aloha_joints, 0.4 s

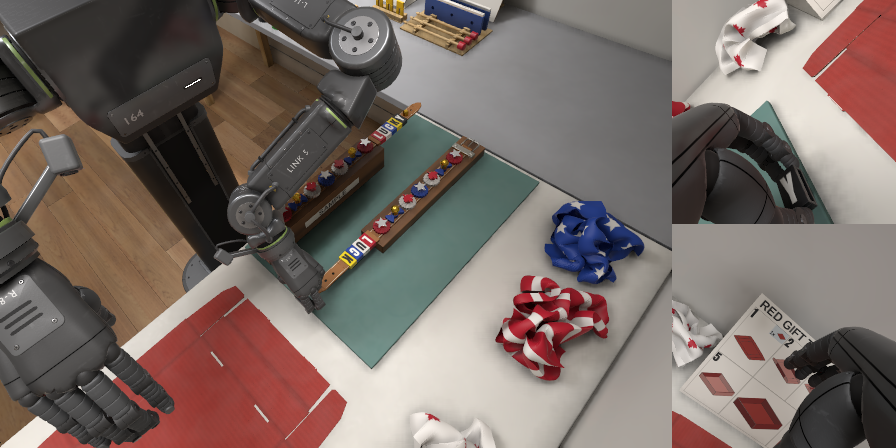R joints 129 48 -110 97 89 -72 48, 572 -223 400, 0 0 -100, 100 0 0, 81, tips 13 -10 103, 18 89 104, 3 89 105, -11 90 102, -24 88 86. L joints 86 10 -118 103 41 -74 113, 475 -29 50, 0 0 -100, -100 -5 0, 27, tips 12 -19 104, 20 -58 105, 5 -59 105, -9 -35 48, -18 -35 43. Torso joints 736. Base. Camera 772 -135 723, -46 31 -83, 67 74 -9
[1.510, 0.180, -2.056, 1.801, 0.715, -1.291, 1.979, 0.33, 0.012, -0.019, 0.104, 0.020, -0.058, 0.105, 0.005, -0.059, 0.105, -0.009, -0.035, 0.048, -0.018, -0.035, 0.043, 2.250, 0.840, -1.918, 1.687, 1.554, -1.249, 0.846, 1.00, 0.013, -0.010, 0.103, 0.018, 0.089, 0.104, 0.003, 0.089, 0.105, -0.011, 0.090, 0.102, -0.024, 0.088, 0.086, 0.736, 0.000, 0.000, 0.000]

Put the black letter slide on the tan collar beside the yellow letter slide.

[1.495, 0.181, -2.062, 1.793, 0.700, -1.287, 1.985, 0.15, 0.012, -0.031, 0.101, 0.019, -0.052, 0.104, 0.005, -0.054, 0.103, -0.009, -0.035, 0.047, -0.018, -0.035, 0.043, 2.249, 0.840, -1.919, 1.688, 1.554, -1.248, 0.846, 1.00, 0.013, -0.010, 0.103, 0.018, 0.089, 0.104, 0.003, 0.089, 0.105, -0.011, 0.090, 0.102, -0.024, 0.088, 0.086, 0.737, 0.000, 0.000, 0.000]
